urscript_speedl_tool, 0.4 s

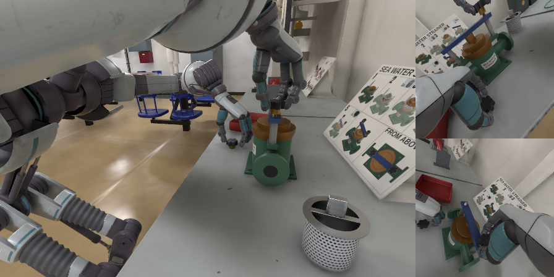R 153 109 483, 0 100 -2, 89 1 45, 28, tips 21 32 152, 30 81 153, 6 82 153. L 83 292 696, 0 100 0, -85 0 53, 50, tips 21 -18 153, 30 -91 155, 5 -88 154. Camera 323, -2 38 93, 100 4 0

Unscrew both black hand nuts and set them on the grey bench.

speedl(in_tool([0.001, 0.000, -0.015, 0.00, -0.01, -0.86]), a=5) # right
rq_move(225) # right
set_thumb([0.000, 0.000, 0.000]) # right
set_index([0.000, 0.000, 0.000]) # right
set_middle([0.000, 0.000, 0.000]) # right
speedl(in_tool([0.000, 0.000, 0.000, 0.00, 0.00, 0.00]), a=5) # left
rq_move(130) # left
set_thumb([0.000, -0.005, 0.000]) # left
set_index([0.000, -0.004, 0.000]) # left
set_middle([0.000, -0.005, 0.000]) # left
